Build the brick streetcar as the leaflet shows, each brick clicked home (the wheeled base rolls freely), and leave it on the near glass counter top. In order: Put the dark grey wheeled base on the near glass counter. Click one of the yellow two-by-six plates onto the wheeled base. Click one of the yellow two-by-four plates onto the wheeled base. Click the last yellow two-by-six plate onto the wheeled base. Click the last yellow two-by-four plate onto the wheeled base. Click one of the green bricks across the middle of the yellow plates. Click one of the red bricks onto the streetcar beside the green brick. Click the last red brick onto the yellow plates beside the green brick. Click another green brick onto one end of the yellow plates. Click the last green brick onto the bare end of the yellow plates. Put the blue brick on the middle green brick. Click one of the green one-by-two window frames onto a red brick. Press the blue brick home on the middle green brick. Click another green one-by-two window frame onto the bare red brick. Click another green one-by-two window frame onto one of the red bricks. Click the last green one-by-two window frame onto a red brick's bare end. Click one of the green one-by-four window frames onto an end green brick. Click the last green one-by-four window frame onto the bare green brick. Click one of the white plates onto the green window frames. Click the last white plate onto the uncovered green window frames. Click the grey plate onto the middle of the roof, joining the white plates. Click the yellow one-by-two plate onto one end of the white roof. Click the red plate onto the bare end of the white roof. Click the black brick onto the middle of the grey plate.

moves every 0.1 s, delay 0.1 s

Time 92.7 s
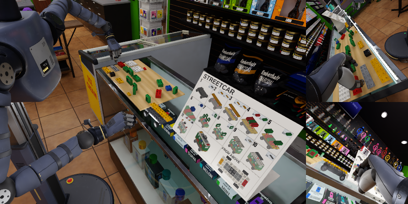C535 R480651423577550539545414523000t521544580i518547624m506543574r490540566l478539560e391636331 L432651589500600500445500583032t515485625i515421626m506457575r490460566l478461560e372557571

L499525500
L500524500
L500520499
L500514500
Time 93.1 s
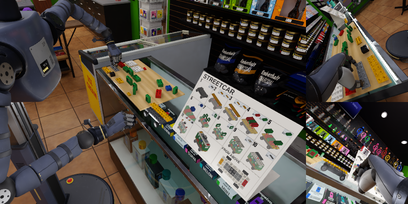C535 R480651423577550539545414523000t521544580i518547624m506543574r490540566l478539560e391636331 L432661589500600500442500581032t515485625i515421626m506457575r490460566l478461560e375562572

L500507500
L500504499
L503504497
L506504493
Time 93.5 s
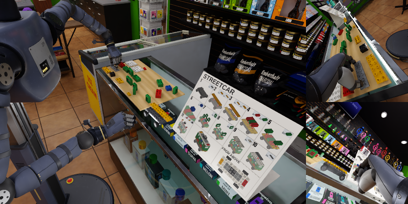C535 R480651423577550539545413523000t521544580i518547624m506543574r490540566l478539560e391636331 L432663588500600500442500581031t514486625i515422625m506457575r490460566l478461560e377563572

L510504488
L512504484
L513504482i499497500
L513504483
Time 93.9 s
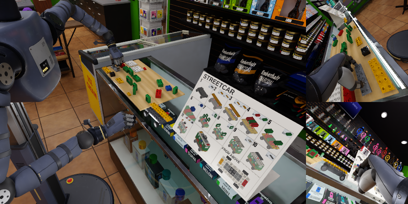C535 R480651423577550539545413523000t521544580i518547624m506543574r490540566l478539560e391636331 L435663583500600500441500581034t515488625i515422625m506457575r490460566l478461560e377563572

L513503484
L512503485
L509503488
L507503491
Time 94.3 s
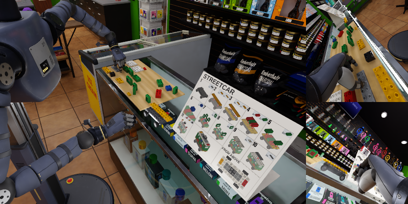C535 R480651423577550539545413523000t521544580i518547624m506543574r490540566l478539560e391637331 L440663577499600501442499581034t515488625i515420625m506457575r490460566l478461560e377563572

L504503495
L502503498
L500500500
L500496500
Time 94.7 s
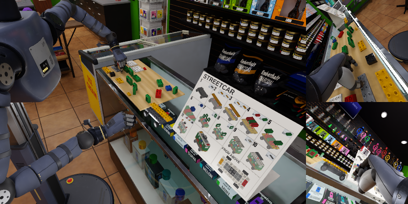C535 R480651423577550539545413523000t521544580i518547624m506543574r490540566l478539560e391637331 L442663575499600501442499581033t515486624i515420625m506457575r490460566l478461560e377563572

L500488500
L500479500
L500473500
L500472499
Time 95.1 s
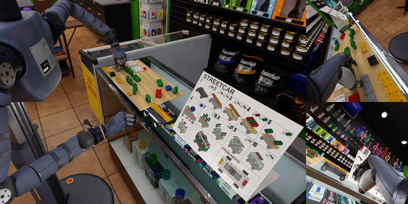C535 R480651423577550539545414523000t521544580i518547624m506543574r490540566l478539560e391637331 L442657575500600500442500581032t515486625i515420625m506457575r490460566l478461560e375561572

L500482499
hold
hold
hold
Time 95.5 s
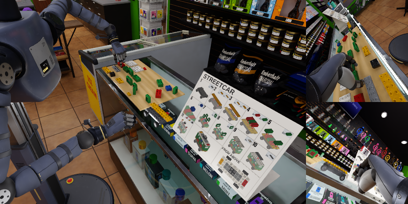C535 R480651423577550539545413523000t521544580i518547624m506543574r490540566l478539560e391637331 L442651575500600500442500581032t515486625i515420625m506457575r490460566l478461560e372557571

L494503509501500498500
L488507517503501496500
L484512522504502495500
L484517523504502495500
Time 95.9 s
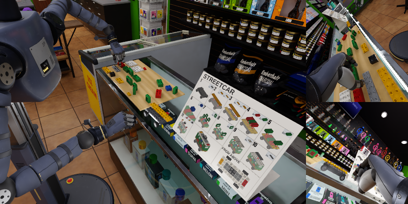C535 R480651423577550539545414523000t521544580i518547624m506543574r490540566l478539560e391636331 L439653579504600503442500582032t515486625i515420625m506457575r490460566l478461560e371557571

L488521518503502496500
L493521511
L497518505
L499513502
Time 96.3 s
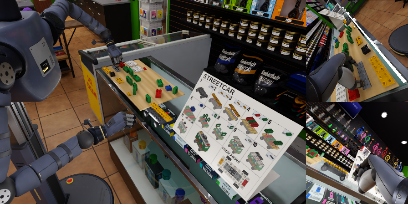C535 R480651423577550539545414523000t521544580i518547624m506543574r490540566l478539560e391636331 L434661586508599506444500583032t515486625i515420625m506457575r490460566l478461560e373560571

L499507500
hold
hold
hold
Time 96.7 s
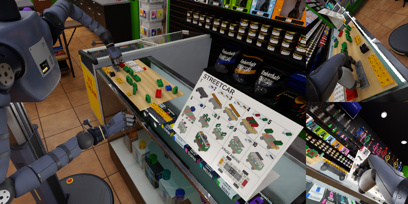C535 R480651423577550539545413523000t521544580i518547624m506543574r490540566l478539560e391636331 L434663586509599506444500583031t514485624i515421625m506457575r490460566l478461560e374562572

L500503501
L501501500
L503501497
L505502493
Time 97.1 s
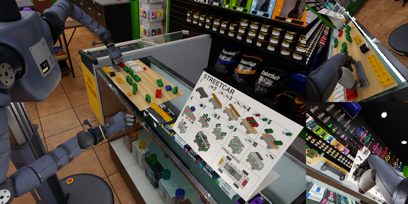C535 R480651423577550539545413523000t521544580i518547624m506543574r490540566l478539560e391637331 L434663586508599506444500583032t515486625i515421625m506457575r490460566l478461560e374562571

L507502489
L509501487
L509501487500500500500
L509502487
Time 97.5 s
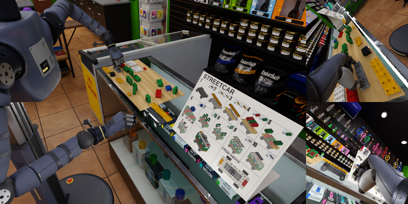C535 R480651423577550539545413523000t521544580i518547624m506543574r490540566l478539560e391637331 L437662582508599506444500583032t514486625i515422625m506457574r490460566l478461560e374561571

L509502488
L509502488
L508502489
L506502491
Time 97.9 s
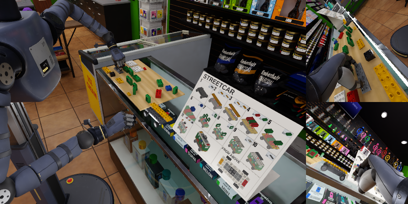C535 R480651423577550539545413523000t521544580i518547624m506543574r490540566l478539560e391636331 L441663577508599506444500583033t515487625i515421625m506457574r490460566l478461560e374561572

L504501494
hold
L500499501
L500496501
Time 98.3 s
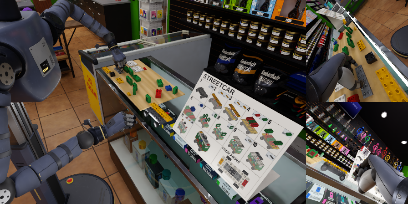C535 R480651423577550539545413523000t521544580i518547624m506543574r490540566l478539560e391637331 L442662575508599506444499583032t514486624i515421625m506457575r490460566l478461560e374561572

L500488501
L501480500
L500474499
L499473500
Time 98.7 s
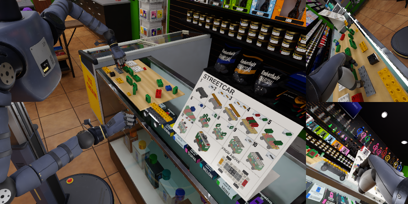C535 R480651423577550539545414523000t521544580i518547624m506543574r490540566l478539560e391637331 L442657575508599506444500583032t515486625i515421625m506457575r490460566l478461560e372559571

L500483500
L500494500
hold
hold
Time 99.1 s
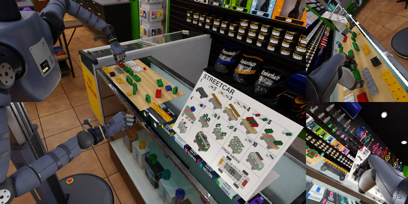C535 R480651423577550539545413523000t521544580i518547624m506543574r490540566l478539560e391637331 L442651575508599506444500583032t515486625i515421625m506457575r490460566l478461560e369556570

L492497501t500496500i500504500
L482493501499500501500t500495500i500505500
L472493503498501502500t500495500i500505500
L466496503498502503500t500495500i500505500e481496495
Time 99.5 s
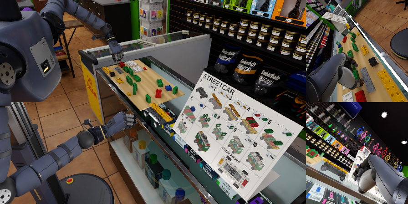C535 R480651423577550539545414523000t521544580i518547624m506543574r490540566l478539560e391636331 L437649576507600505444500583027t515482625i515424625m506457575r490460566l478461560e367554569

L464499504498502504500t500499500i500501500e478499494
L464501504497502504500t501489498i502512498m500500498r500500499l501500499e480500494
L468502503t500498500i500502500m500499500r501500500l501500500e483502495
L474502502498501503500t501489498i501511498m500500499r500500499l500500499
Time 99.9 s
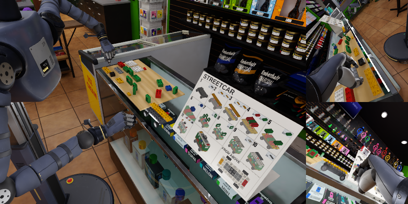C535 R480651423577550539545414523000t521544580i518547624m506543574r490540566l478539560e391636331 L422649577503600501447500585015t515475624i516432625m506457573r490460566l479461559e359552567

L480503502t500503501i499497501m500500501r500500501l500500501
L485505502e494502498
L492504501t499506501i499494501e495504499
hold
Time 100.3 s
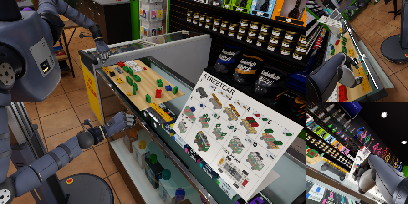C535 R480651423577550539545414523000t521544580i518547624m506543574r490540566l478539560e391637331 L414650578501600500447500585017t515476625i515431625m506457574r490460566l479461560e355553566

hold
hold
L501510499500500501500
L500521499
